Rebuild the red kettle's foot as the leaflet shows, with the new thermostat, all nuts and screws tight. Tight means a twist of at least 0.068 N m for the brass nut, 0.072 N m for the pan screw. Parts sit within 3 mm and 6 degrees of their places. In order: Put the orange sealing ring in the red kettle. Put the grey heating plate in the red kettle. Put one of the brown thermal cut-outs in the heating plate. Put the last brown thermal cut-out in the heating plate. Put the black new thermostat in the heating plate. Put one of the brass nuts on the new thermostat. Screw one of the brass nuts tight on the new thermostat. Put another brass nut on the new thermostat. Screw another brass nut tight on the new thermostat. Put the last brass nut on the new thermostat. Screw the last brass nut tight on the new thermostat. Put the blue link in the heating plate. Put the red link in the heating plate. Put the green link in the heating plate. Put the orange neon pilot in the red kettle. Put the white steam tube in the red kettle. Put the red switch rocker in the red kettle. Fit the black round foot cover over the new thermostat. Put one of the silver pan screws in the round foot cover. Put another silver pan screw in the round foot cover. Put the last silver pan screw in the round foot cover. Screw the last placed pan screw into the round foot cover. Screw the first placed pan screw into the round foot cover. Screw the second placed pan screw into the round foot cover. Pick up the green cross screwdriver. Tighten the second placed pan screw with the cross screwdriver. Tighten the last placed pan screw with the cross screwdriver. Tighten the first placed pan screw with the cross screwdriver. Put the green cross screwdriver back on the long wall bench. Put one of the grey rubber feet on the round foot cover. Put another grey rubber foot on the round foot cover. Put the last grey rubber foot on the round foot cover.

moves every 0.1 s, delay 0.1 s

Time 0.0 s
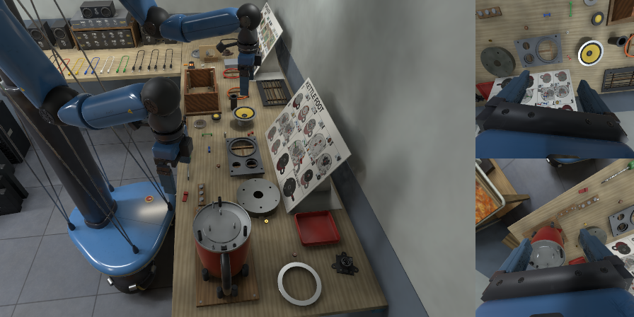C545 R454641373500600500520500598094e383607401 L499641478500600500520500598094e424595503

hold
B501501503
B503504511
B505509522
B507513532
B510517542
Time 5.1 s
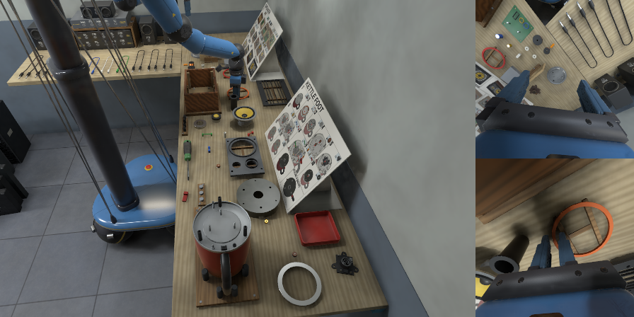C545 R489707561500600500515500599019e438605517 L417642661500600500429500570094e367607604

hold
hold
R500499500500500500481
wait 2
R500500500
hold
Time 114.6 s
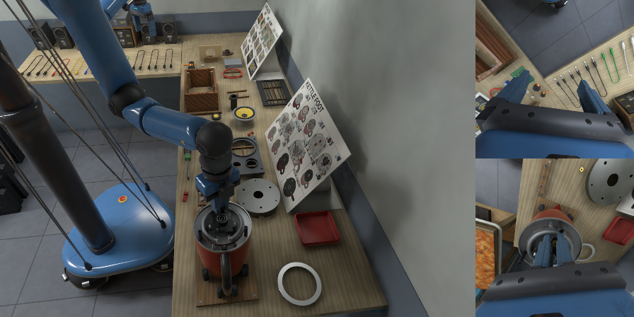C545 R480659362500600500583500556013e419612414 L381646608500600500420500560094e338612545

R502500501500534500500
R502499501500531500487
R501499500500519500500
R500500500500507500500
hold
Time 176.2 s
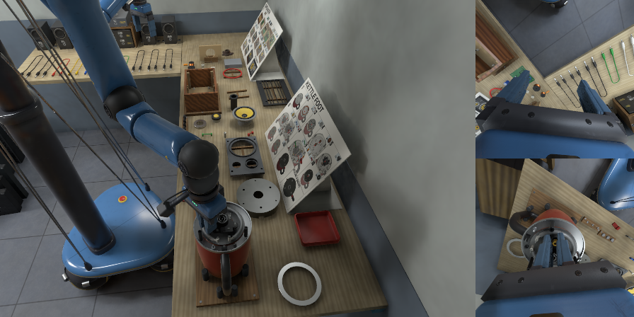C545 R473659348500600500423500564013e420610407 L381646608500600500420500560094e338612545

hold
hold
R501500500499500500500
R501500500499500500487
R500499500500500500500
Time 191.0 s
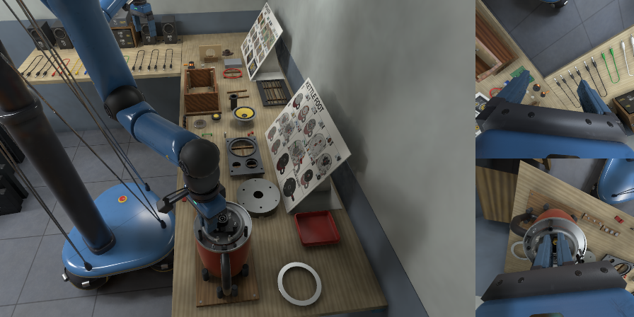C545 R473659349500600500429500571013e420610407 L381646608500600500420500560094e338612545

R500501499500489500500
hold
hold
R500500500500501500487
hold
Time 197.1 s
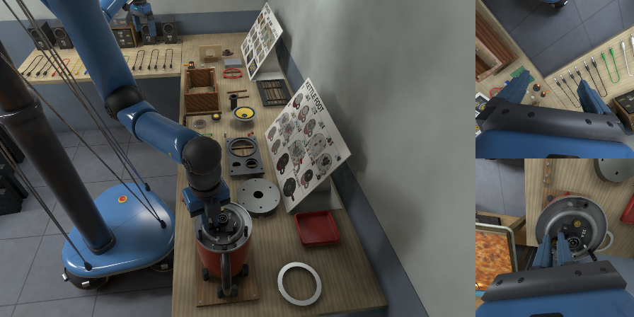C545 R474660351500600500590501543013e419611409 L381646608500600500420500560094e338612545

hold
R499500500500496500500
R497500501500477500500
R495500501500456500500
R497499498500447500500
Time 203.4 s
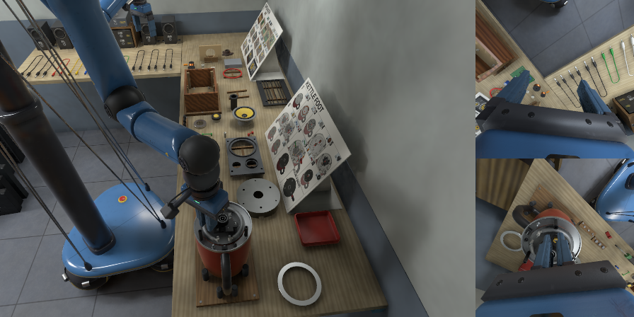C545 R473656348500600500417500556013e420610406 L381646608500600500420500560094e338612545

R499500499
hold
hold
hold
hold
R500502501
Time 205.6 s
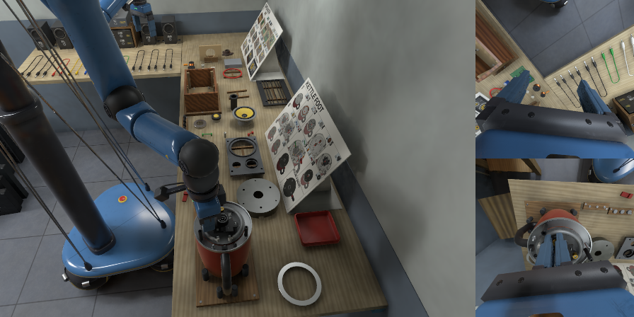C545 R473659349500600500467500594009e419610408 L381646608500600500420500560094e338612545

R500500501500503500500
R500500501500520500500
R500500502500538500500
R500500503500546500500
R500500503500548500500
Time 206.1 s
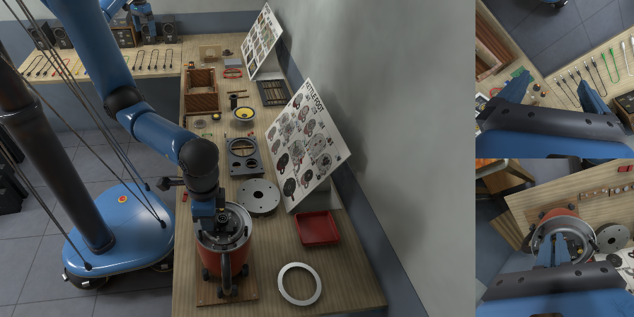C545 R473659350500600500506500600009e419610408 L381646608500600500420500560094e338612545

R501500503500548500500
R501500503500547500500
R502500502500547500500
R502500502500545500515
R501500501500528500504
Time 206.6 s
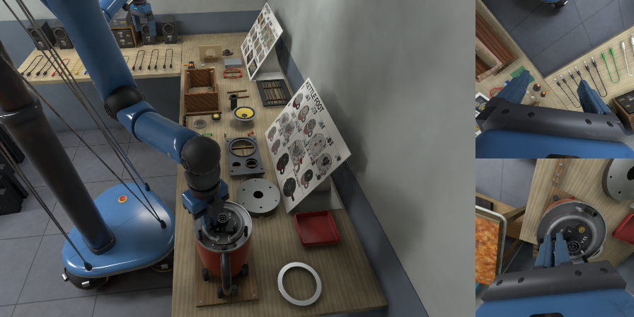C545 R473659351499600500582501557009e419611409 L381646608500600500420500560094e338612545

R501500501
hold
hold
hold
R500500500500496500500
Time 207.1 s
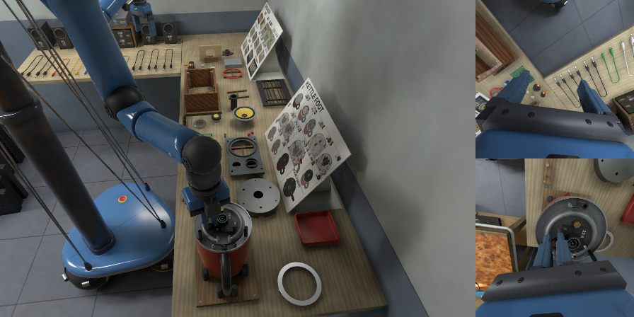C545 R474660351499600500590501543013e419611409 L381646608500600500420500560094e338612545

R497500500500477500500
R495500501500456500500
R497500499500447500500
R499499496500446500500
R502497495501446500500
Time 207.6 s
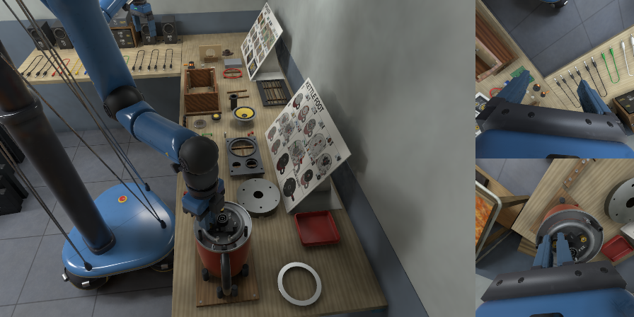C545 R472660351500600499545501589013e418611409 L381646608500600500420500560094e338612545

R504495496500445500500
R503496497500445500500
R500499498500446501500
R500502497500446500500
R500504497500449500500
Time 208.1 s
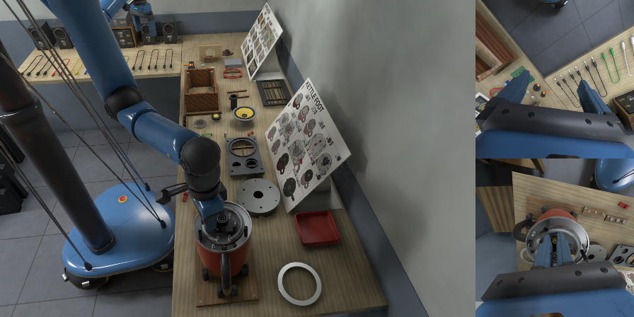C545 R473658349499600500445500584013e420610407 L381646608500600500420500560094e338612545

R500503498500469500500
R500501499500490500500
hold
hold
R500500500500500500487
hold
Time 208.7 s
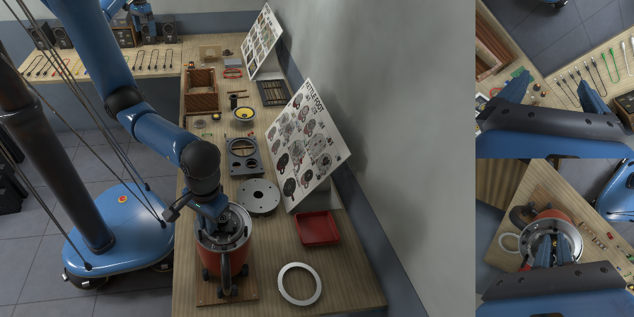C545 R473660348500600500418500557013e420610407 L381646608500600500420500560094e338612545

hold
hold
R500499500500504500500
R499499501500523500500
R499499502500544499500
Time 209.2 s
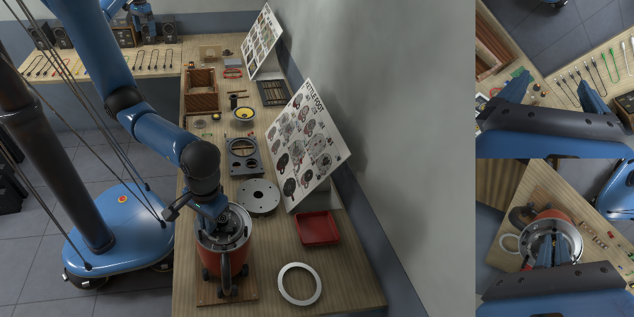C545 R473660348499600500422499563009e420610407 L381646608500600500420500560094e338612545

R499499502499553499500
R499499503500554500500
R499499503500554500500
R500500503500555500500
R501500503500554500500
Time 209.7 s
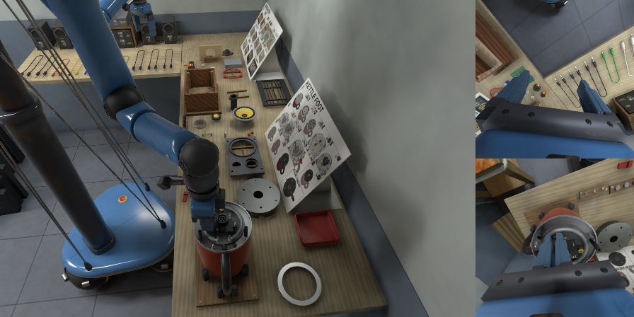C545 R473660350500600499511501599009e419610408 L381646608500600500420500560094e338612545

R501500503500554499500
R502500503500555499500
R502500503500551500515
R502500502501531500504
hold
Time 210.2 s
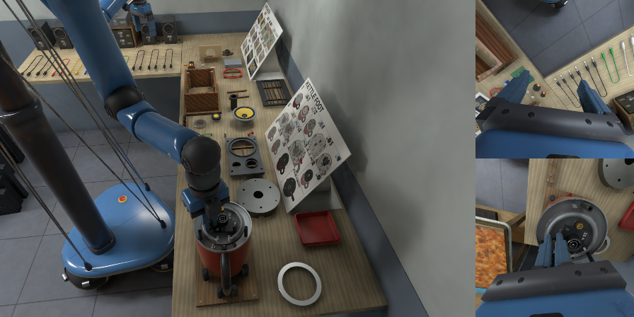C545 R473660351499600499589501546009e419611409 L381646607500600500420500560094e338612545

R500500500500501499500
hold
R500500500500500500500
R500499500500496500500
R498499501500477500500
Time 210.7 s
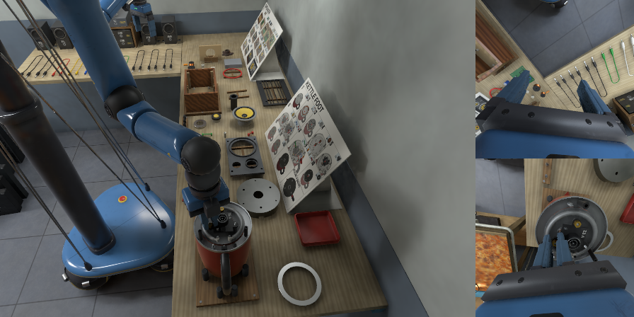C545 R474660351500600500590500544013e419611409 L381646608500600500420500560094e338612545

R495500501500456500500
R496500498500447500500
R499499496500446501500
R502497496500446501500
R503495496500445500500
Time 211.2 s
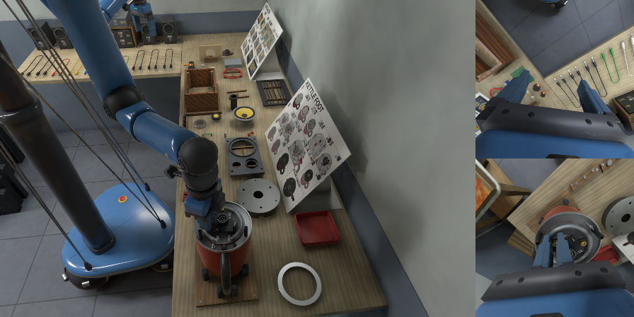C545 R472659350500600500525500597013e418611409 L381646608500600500420500560094e338612545

R502496496500445500500
R500499497500446500500
R500503498500446500500
R500505498500449500500
R500504498500469500500
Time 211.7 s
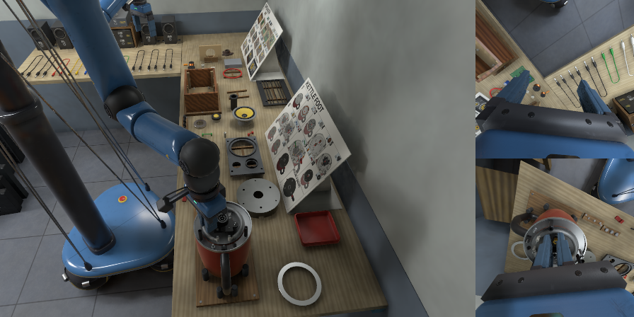C545 R473659349500600500429500571013e420610407 L381646608500600500420500560094e338612545

R500504499500490501500
hold
R499504499500500500500
hold
hold
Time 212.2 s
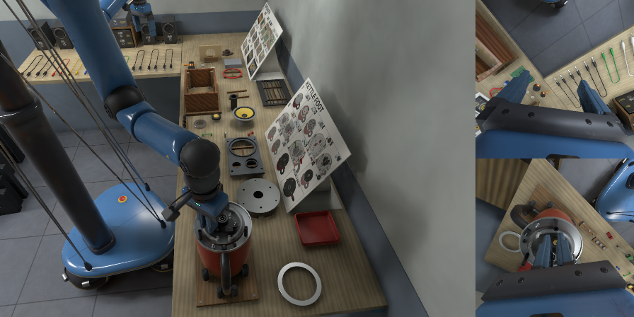C545 R473659348500600500417500556013e420610407 L381646608500600500420500560094e338612545

hold
hold
R499500501499519500500
R499500502499538500500
R499500503500544500500
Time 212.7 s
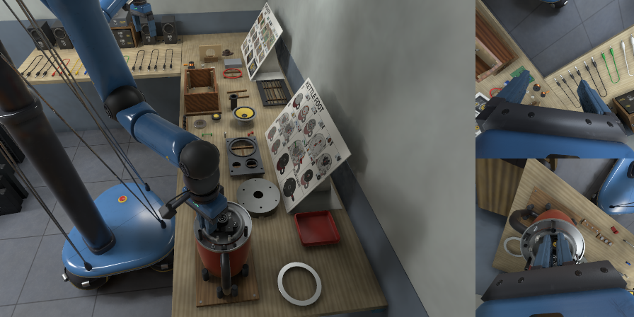C545 R473660349500600499430500572013e419610407 L381646608500600500420500560094e338612545

R499500502500541500487
R499500501500526500500
hold
hold
hold
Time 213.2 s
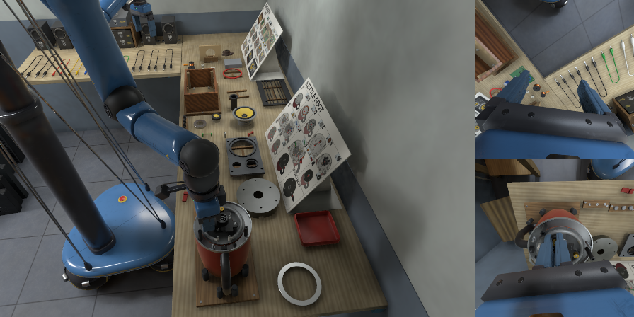C545 R473660349500600499472500596009e419610408 L381646608500600500420500560094e338612545

hold
R500500500500503500500
R500500501500520500500
R500500502500537500500
R500500503500544499500
R500500503500545499500
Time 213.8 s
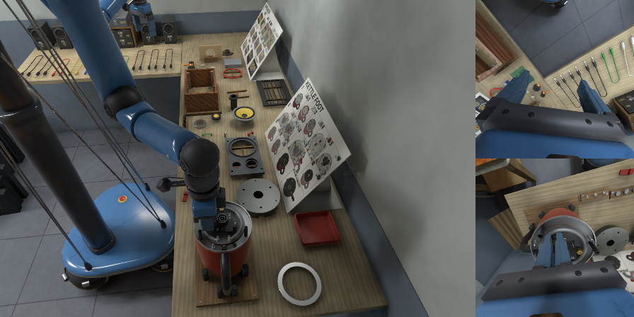C545 R473660350499600499502501600009e419610408 L381646608500600500420500560094e338612545

R501500503500546500500
R501499503501546500500
R502499502501546499500
R502499502500542500514
R502499501500526500504
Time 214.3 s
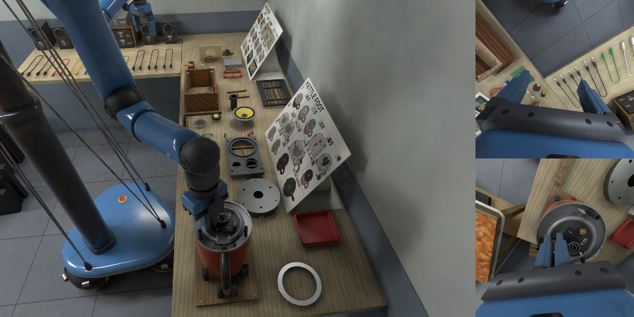C545 R473660351500600500578500563009e419611409 L381646607500600500420500560094e338612545

hold
hold
R499500501500496500500
R497501501500477500500
R495500501500456500500
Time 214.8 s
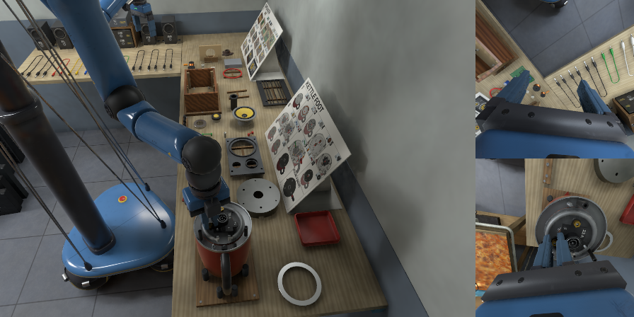C545 R474660351500600499589501545013e419611409 L381646608500600500420500560094e338612545

R497500498500447500500
R499499496500446500500
R501497495500446500500
R503495496500446500500
R502496497500445501500
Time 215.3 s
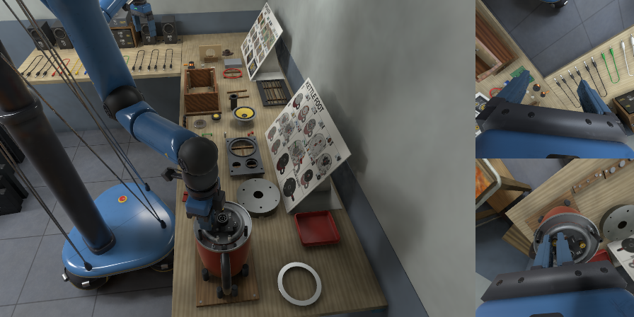C545 R473659350500600500515500599013e419611409 L381646608500600500420500560094e338612545

R501499497500445501500
R500502497500446500500
R500505498500450500500
R500504499500469500500
R499504499500489500500
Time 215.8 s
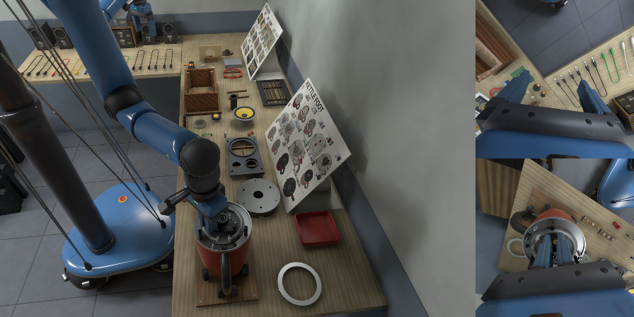C545 R474659349500600500423500564013e420610407 L381646608500600500420500560094e338612545

hold
hold
R499500500
R499495500
R500493499
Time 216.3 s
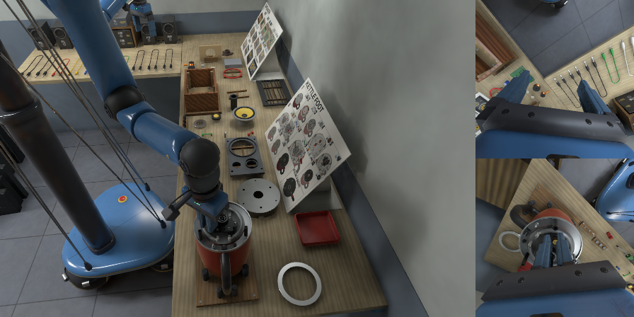C545 R473658349500600500417500556013e420610407 L381646608500600500420500560094e338612545

R500493499
hold
R499498500
R499499500500501501500
hold
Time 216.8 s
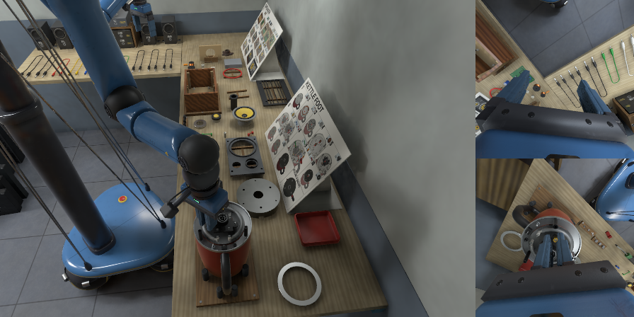C545 R473656348500600500418500557013e420610407 L381646608500600500420500560094e338612545

hold
hold
R500503500500499500500
R500507500500499499500
R500509500
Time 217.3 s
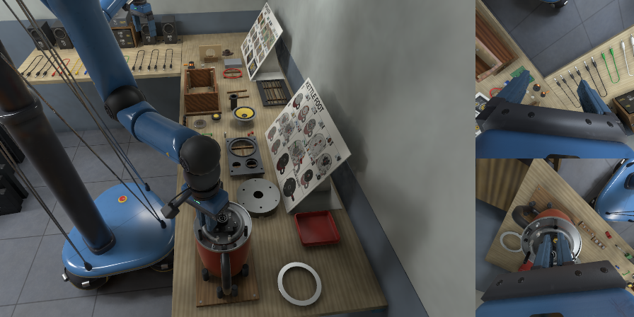C545 R473657348499600500418500557013e420609407 L381646608500600500420500560094e338612545

R499508500
R499505500
R500502500
hold
hold
R500500500500500500487
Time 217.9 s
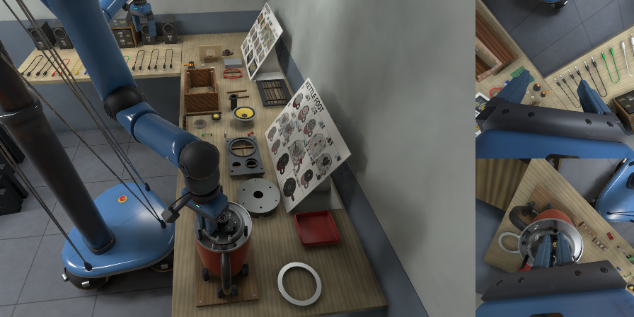C545 R473660348500600500418500557013e420610407 L381646608500600500420500560094e338612545

hold
hold
hold
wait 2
R500499501500512500500
R499499501500535500500
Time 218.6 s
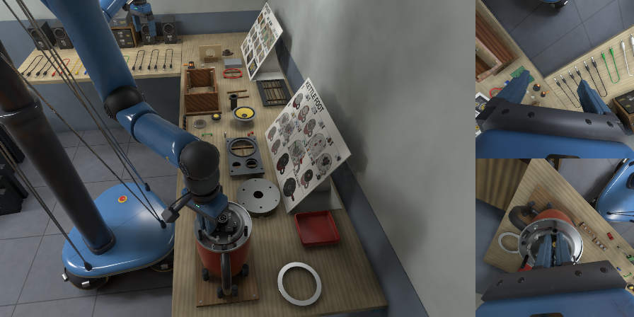C545 R473660348500600500418500557010e420610407 L381646608500600500420500560094e338612545

R499500502500550500500
R499500503500553500500
R499500503500554500500
R500500503500555500500
R501500503500554500500
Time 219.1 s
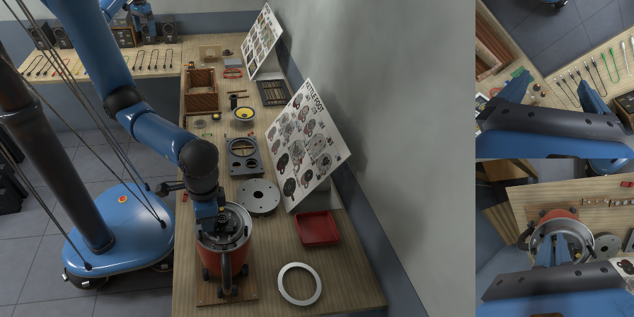C545 R473660349500600500490500600010e419610408 L381646608500600500420500560094e338612545

R501500503500554500500
R501500502500542499500
R501500501500520499500
hold
hold
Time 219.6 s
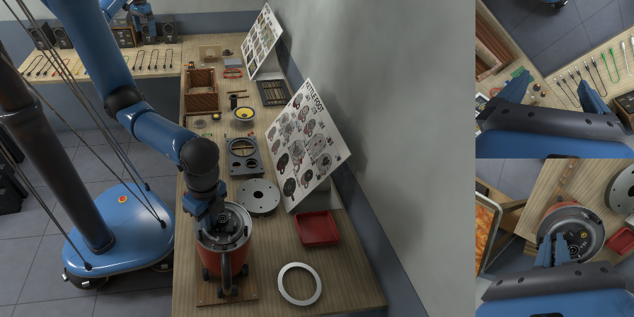C545 R473660351500600500565500576010e419611409 L381646608500600500420500560094e338612545

R500500500501500500514
hold
R500497500
R500487500
R500477500
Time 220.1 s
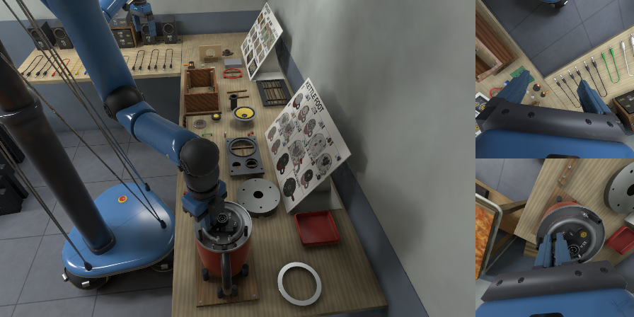C545 R473660351500600500565500576015e419611409 L381646608500600500420500560094e338612545

R500482500500500500489
hold
hold
hold
hold
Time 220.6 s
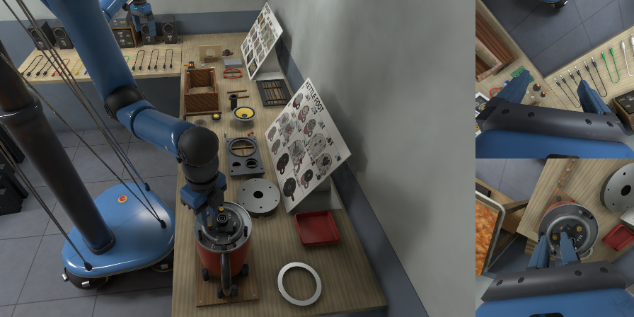C545 R473653351500600500565500576024e419610408 L381646608500600500420500560094e338612545

R500500500
hold
hold
hold
hold
R500500499500481500500
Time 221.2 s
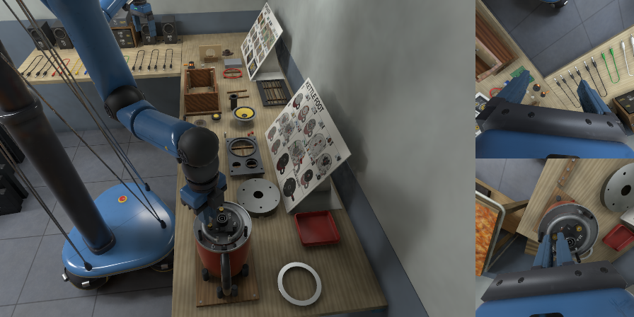C545 R473653351500600500565500576013e419610408 L381646608500600500420500560094e338612545

R500500498500463500500
R500499497500457500500
R500499497500456500500
R500500498500456500500
R500500498500457500500
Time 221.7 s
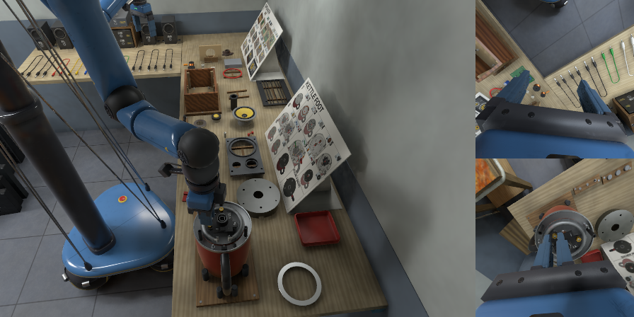C545 R473653350500600500509500600013e420610407 L381646608500600500420500560094e338612545

R500499497500457500500
R500499497500456499500
R500500498500456499500
R500500498499460500500
R500500498499475500500
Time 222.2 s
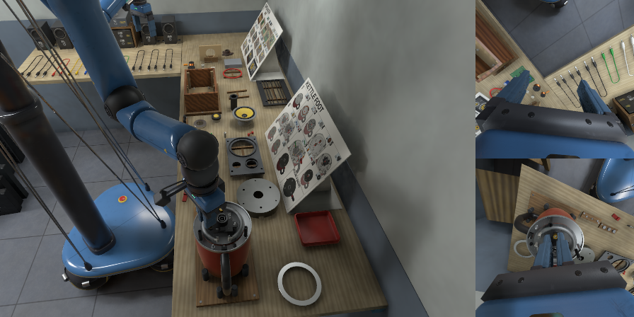C545 R473653349500600500432500573013e420609406 L381646608500600500420500560094e338612545

hold
R500499500500499500500
hold
R500500500500501500500
R500503501500507500500
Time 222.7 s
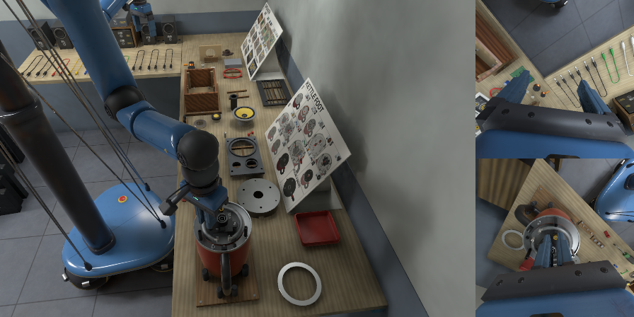C545 R473653348500600500417500556013e420609406 L381646608500600500420500560094e338612545

R499505501500513500500
R499505501500516500500
R500505501500515500500
R500507501500510500500
R499508500500505500500
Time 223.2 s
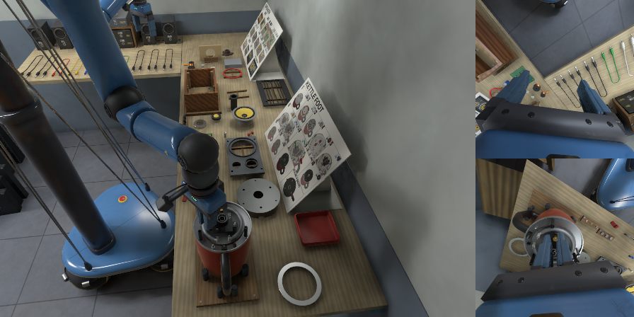C545 R473656349500600500432500573013e420610407 L381646608500600500420500560094e338612545

R499508500
R500508500
R500506500
hold
hold
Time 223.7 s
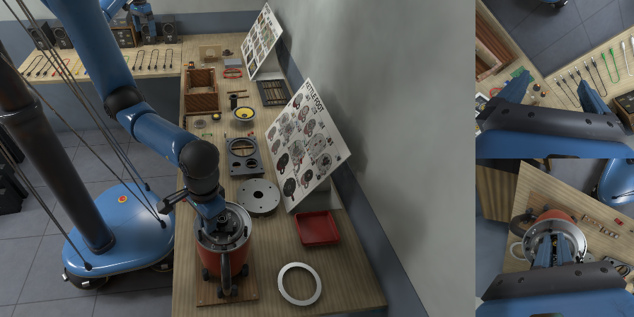C545 R473660349500600500435500576013e419610407 L381646608500600500420500560094e338612545

hold
R500499500500500500487
hold
hold
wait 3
R500500500500510500500
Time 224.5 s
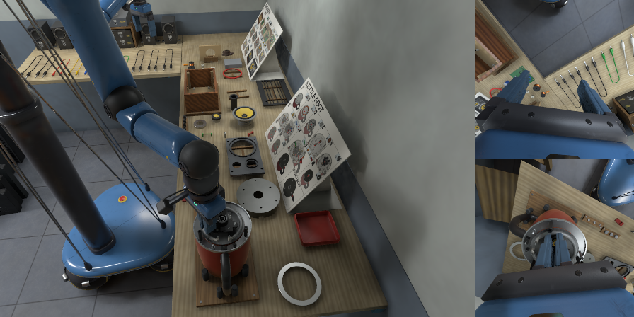C545 R473660349500600500435500576009e419610407 L381646608500600500420500560094e338612545

R499500501500529500500
R499500502500542500500
R499500502500546500500
R500500503500546500500
R500500503500546500500
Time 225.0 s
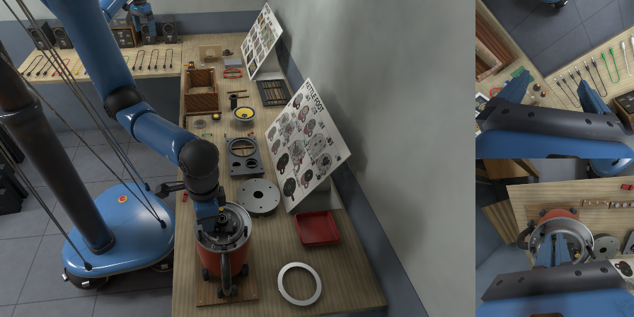C545 R473660349500600500485500599009e419610408 L381646608500600500420500560094e338612545

R500500503500545499500
R501500502500545499500
R501500502501536500500
R501500501501517500500
hold
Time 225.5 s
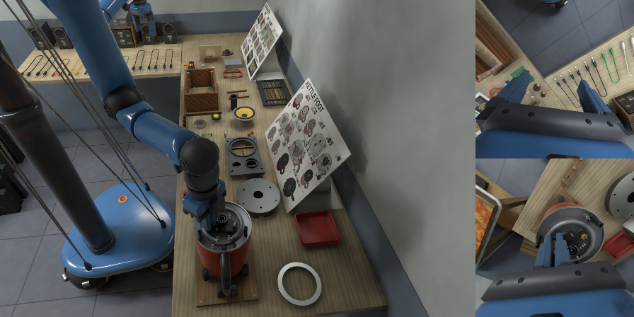C545 R473660350500600500562500579009e419611409 L381646608500600500420500560094e338612545

hold
R501500501500523500500
R502500502500543500500
R502500501500531500500
R501499501500511500500
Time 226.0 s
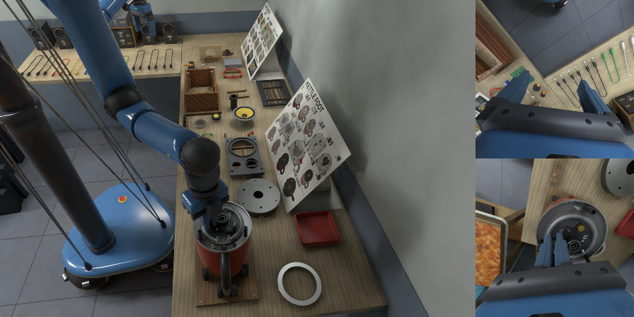C545 R473660351500600500586500552009e419611409 L381646608500600500420500560094e338612545

hold
hold
hold
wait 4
R500498500500500499514
R500499500500500500504
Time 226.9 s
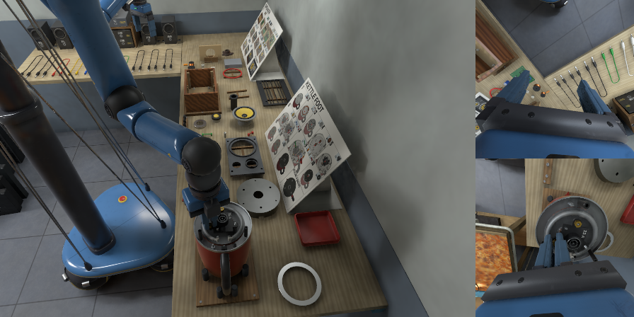C545 R474660351499600500590501543009e419611409 L381646608500600500420500560094e338612545

R500499500500500500500
hold
R500500501
hold
hold
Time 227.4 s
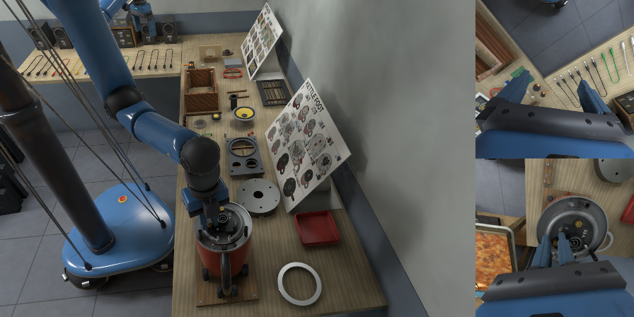C545 R473660351500600500590500543013e419611409 L381646608500600500420500560094e338612545

hold
R498499500500488500500
R495499500500465500500
R495500499500450500500
R498500497500446500500
